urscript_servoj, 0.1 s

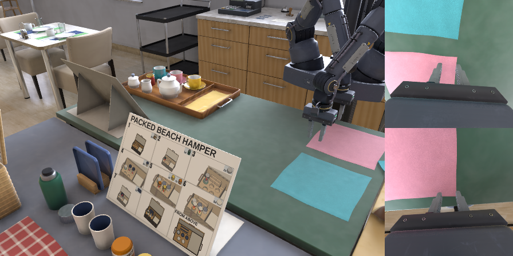R joints -49 62 -3 107 -24 27 71, 306 97 50, 0 1 -100, -1 -100 -1, 34. L joints -13 59 -4 88 -27 40 31, 514 93 50, 0 0 -100, -2 -100 0, 34. Torso joints 575. Base. Camera 1599 389 711, -66 -56 -51, -63 77 -3
servoj([-0.8542, 1.0888, -0.0479, 1.8700, -0.4133, 0.4744, 1.2360]) # right
rq_move(176) # right
servoj([-0.2301, 1.0257, -0.0622, 1.5376, -0.4654, 0.6978, 0.5474]) # left
rq_move(177) # left
set_torso([0.575])
set_base([0.000, 0.000, 0.0000])

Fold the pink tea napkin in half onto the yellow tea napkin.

servoj([-0.8537, 1.0879, -0.0481, 1.8715, -0.4136, 0.4730, 1.2359]) # right
servoj([-0.2316, 1.0260, -0.0626, 1.5377, -0.4656, 0.6980, 0.5485]) # left
set_base([-0.001, 0.045, -0.0004])
